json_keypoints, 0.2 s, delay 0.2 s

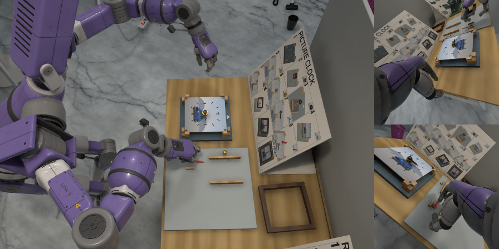R 472 -195 38, 0 0 -100, 100 -1 0, 22, tips 17 21 107, 17 72 107, 6 44 74, -10 40 66. L 616 151 77, 0 -1 -100, -49 87 -1, 16, tips 15 -25 125, 15 -68 125, 6 -43 74, -10 -41 66. Base. Camera 441 -651 1043, 6 50 -86, 98 -18 -4
{"right": {"points": [471.8, -195.2, 157.6, 451.0, -195.0, 37.6, 492.8, -195.3, 37.6], "thumb": [16.8, 21.1, 106.7], "index": [16.6, 72.3, 107.4], "middle": [5.9, 43.6, 74.4], "ring": [-10.2, 40.4, 66.1]}, "left": {"points": [615.9, 151.7, 197.0, 607.2, 166.6, 76.9, 624.8, 135.5, 77.1], "thumb": [15.0, -25.2, 124.5], "index": [14.7, -68.3, 125.4], "middle": [5.9, -43.4, 74.4], "ring": [-9.7, -40.7, 66.0]}, "base": [0.0, 0.0, 0.000]}

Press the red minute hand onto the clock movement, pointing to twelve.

{"right": {"points": [474.9, -196.7, 154.3, 454.9, -196.5, 34.2, 495.3, -196.7, 34.3], "thumb": [16.8, 23.7, 106.2], "index": [16.5, 69.8, 107.4], "middle": [5.7, 43.6, 73.8], "ring": [-10.2, 40.6, 65.5]}, "left": {"points": [616.2, 151.5, 197.0, 607.6, 166.3, 76.9, 625.1, 135.5, 77.1], "thumb": [15.3, -25.9, 124.6], "index": [14.4, -68.0, 125.3], "middle": [5.8, -43.6, 74.7], "ring": [-9.7, -40.7, 66.1]}}
